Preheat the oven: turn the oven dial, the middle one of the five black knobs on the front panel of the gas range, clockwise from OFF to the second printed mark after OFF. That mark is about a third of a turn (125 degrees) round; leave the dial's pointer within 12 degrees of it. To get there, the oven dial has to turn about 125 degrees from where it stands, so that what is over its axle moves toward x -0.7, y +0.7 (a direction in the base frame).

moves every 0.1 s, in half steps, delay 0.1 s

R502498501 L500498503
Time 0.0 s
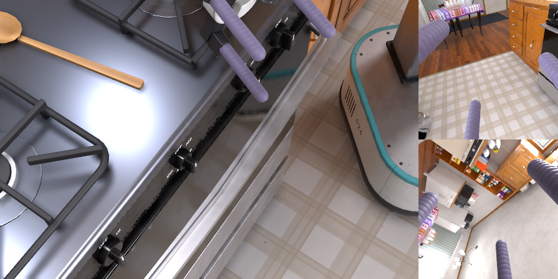C563 R515648351554507416584485552116e551575410 L676644318422507437437493577116e788608427

R503500503503496503500
R504502501505490507500
R508506499510486510500
R513510497514482514500
R514510496516476515500
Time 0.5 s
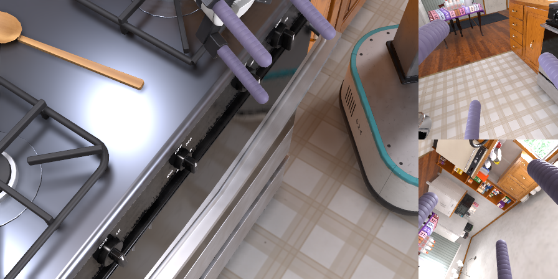C563 R517650351561518423579487560116e552575406 L676644318422507437437493577116e788608427

R513512497517474517500e512510460
R511512499519472518500e514510455
R513512497517472517500e515510456
R513514497517474517500
R511514499516474518495
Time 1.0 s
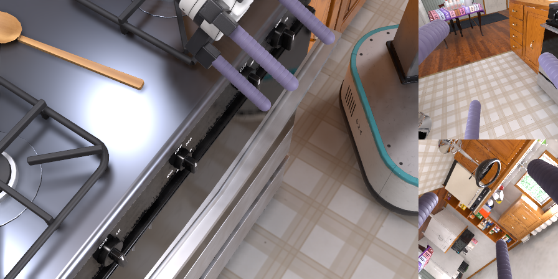C563 R520654350573538443565487575116e555577397 L676644318422507437437493577116e788607427

R508514499516472518500
R508514499517472517500
R508514499516472518500e521518452
R507516501516472518495e526522449
R506516499516470518500e523522452
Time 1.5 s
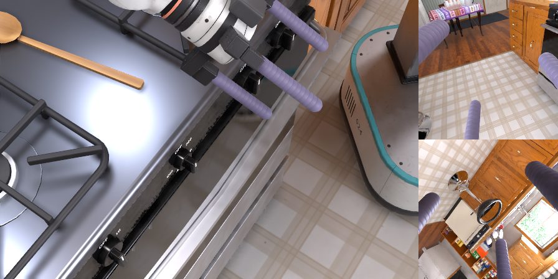C563 R522659349576558471545484588107e560581386 L676644318422507437437493577116e788607427

R504516501515470517495
R504514501516472515500
R503516500516472515500e516516474
R500516500516470515500e515514476
R499516502514470514495e522524464
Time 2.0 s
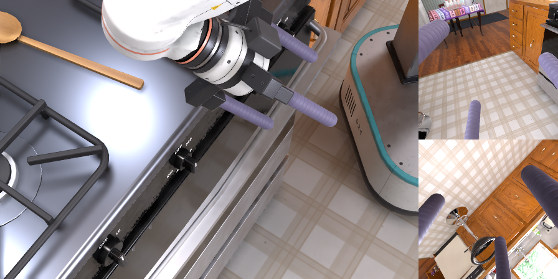C563 R522664348570572503522475594101e566586376 L676645318422507437437493577116e788608427

R500516500514470514500
R500518500516470515495
R497516500516468513500
R496516502517468511500
R494516501517470511500e538546453
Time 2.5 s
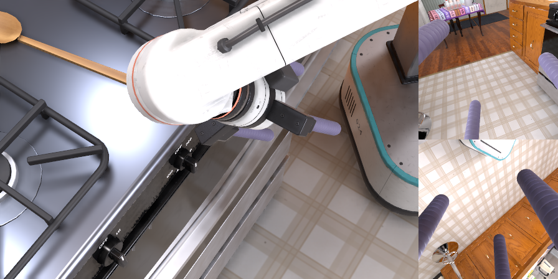C563 R521669348554577533497462593091e574594365 L676644318422507437437493577116e788608427

R494516501516470513495
R494516501517470511500
R494514498518470510495
R491514498518468510500
R491516498518468510495
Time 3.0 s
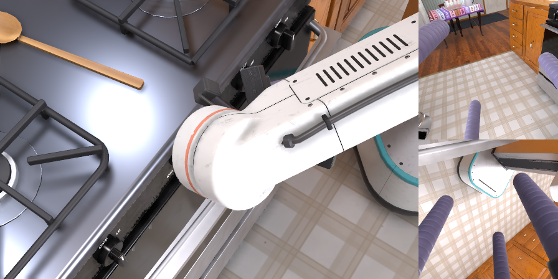C563 R519674347533574559476446581081e584607353 L676644318422507437437493577116e788607427

R491514495518470510500e539562468
R490514497521470509500
R490516497521470509500
R488514496519470508495
R487512494519470508500
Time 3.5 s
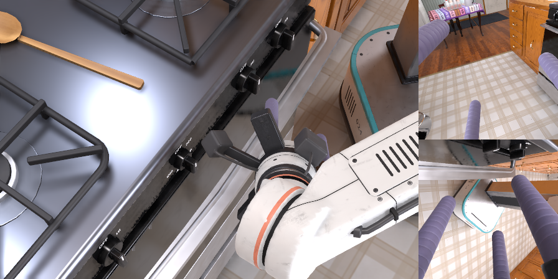C563 R516679345507562578461430559072e595623345 L676644318422507437437493577116e788608427

R488514493519468508495
R486514491519468508500
R485512493519470508500e539562490
R484512492521470509500 L500498503
R484514492521470509500
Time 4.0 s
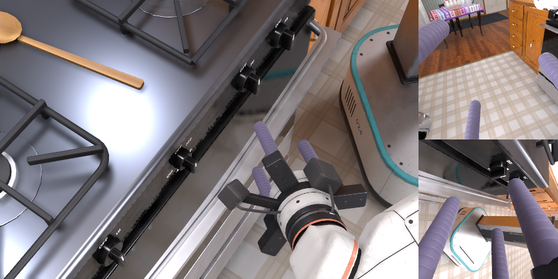C563 R512683343478546586453418532066e606638342 L676644318422507437437493577116e788608427

R482514490519470508500
R482512490521468506500
R482514490521468506500
R480514489519468508500
R480514489519470508500
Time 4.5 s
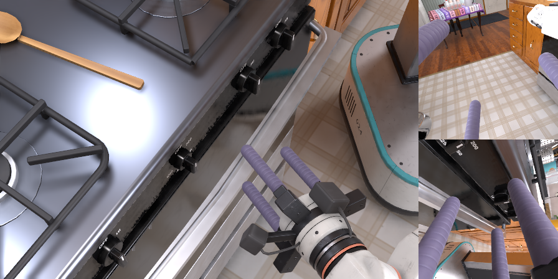C563 R507687339450526583454411500066e617652343 L676644318422507437437493577116e788608428

R480514489519470508500e534556512
R480514489518468507500e539556516
R480516489519468505500
R480514489519470505500
R483512489516474505500
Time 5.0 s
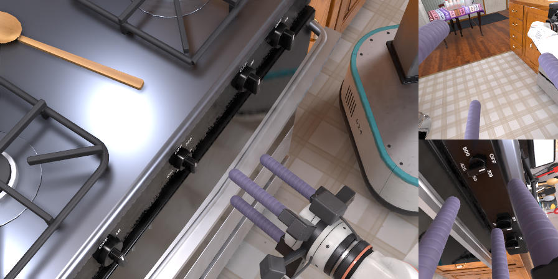C563 R501692336427508568464411471066e627665347 L676644318422507437437493577116e788608427

R488510493512480504500
R491508495509484505500
R494504498506490502500
hold
hold
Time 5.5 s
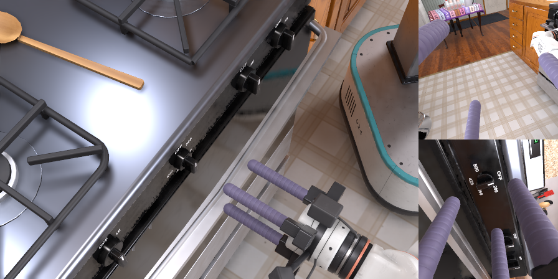C563 R499694333417500556472414458066e632673350 L676644318422507437437493577116e788608427

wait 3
R499498504
hold
hold
R495498503500500500491
R472500516
R450502529500500500484
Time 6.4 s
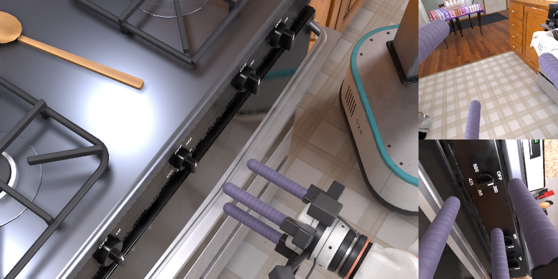C563 R498694334417500556472414458065e632673350 L676644318422507437437493577116e788608427

R437504536
R436502538
R451500532e469516493
R468500523
R483500515497498500500
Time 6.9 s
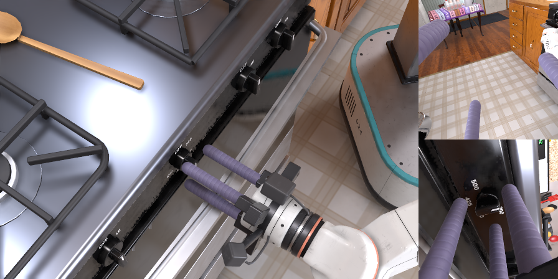C563 R483695343417500556472414458049e622676347 L676644318422507437437493577116e788608427

R491498508
R497496503500500500500
hold
hold
R500500500500500500460
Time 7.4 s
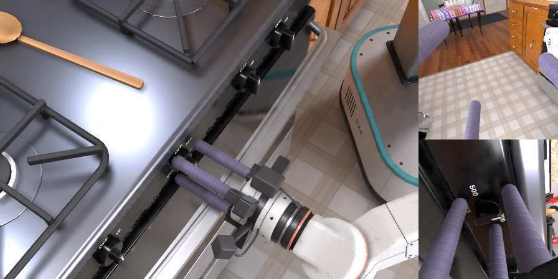C563 R481695344417500556472413459049e622676347 L676644318422507437437493577116e788608427

R499500502500500500460
R499498504500500500460
R500498503500500500467
hold
hold
hold
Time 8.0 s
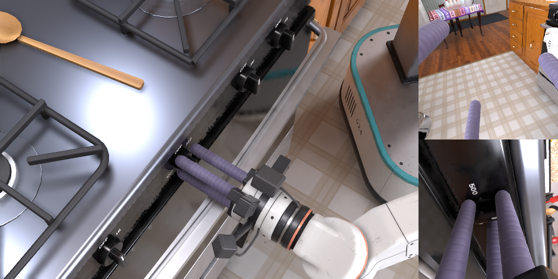C563 R481695345417500556472413458029e622676347 L676644318422507437437493577116e788608427

hold
R497498500479498514500
R497498500456498529500
R497498500440500542500
R497498497428500550500
R497498497423498553500e496548515
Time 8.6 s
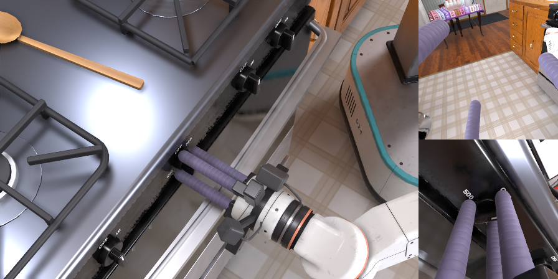C563 R481695345417500556495400493029e622681348 L676644318422507437437493577116e788608427

R496498499422498555500
R496498499423498553500
R496498499424498552500
R496496499424498552500e492540516
R496496499426498550500
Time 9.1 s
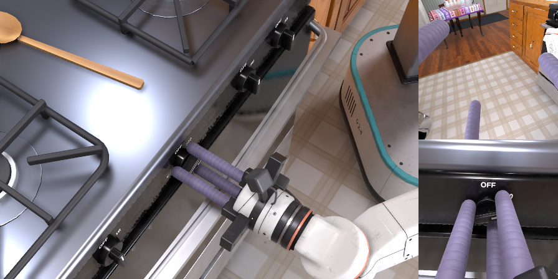C563 R481695345418500557541431559029e621692352 L676644318422507437437493577116e788608427

R496496499428498550500
R496496499434498547500
R496496499442498540500
R497496500455498530500e492520509
R497496500470498522500
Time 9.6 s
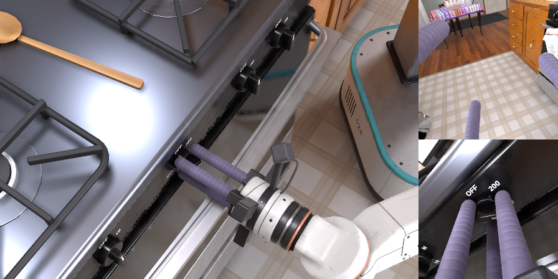C563 R481695344418500557557498582029e619699356 L676644318422507437437493577116e788608427

R497496500483498512500
hold
hold
R498496499500498500521
R501496496
R509496492
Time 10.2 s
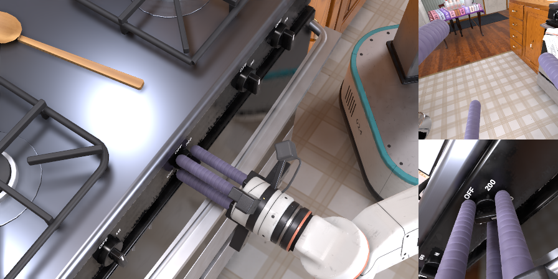C563 R481695344418500557557510582029e618701357 L676644318422507437437493577116e788608427

R520496485500498500530
R536498478
R551498466500500500516
R561498460
R562498458e529490506
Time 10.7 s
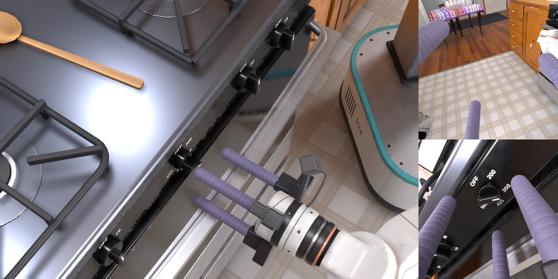C563 R491695337417500556556510582076e623699357 L676644318422507437437493577116e788608427

R548498469e519494505
R531498481e509494502
R515498491
hold
hold
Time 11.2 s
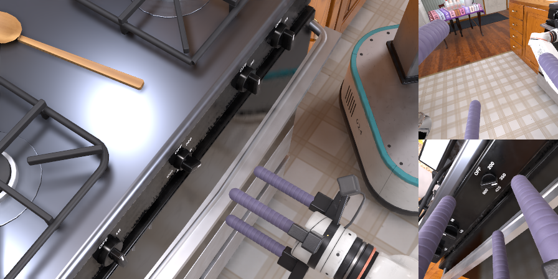C563 R501695331417500556556510582076e629697358 L676644318422507437437493577116e788607427

hold
hold
hold
hold
hold
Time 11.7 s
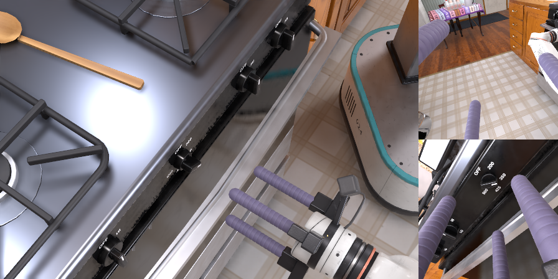C563 R501695331417500556556510582076e628697358 L676644318422507437437493577116e788607427

hold
hold
hold
hold
hold
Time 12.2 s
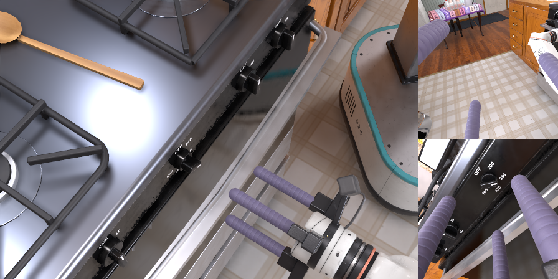C563 R501695331417500556556510582076e628697358 L676644318422507437437493577116e788607427

done
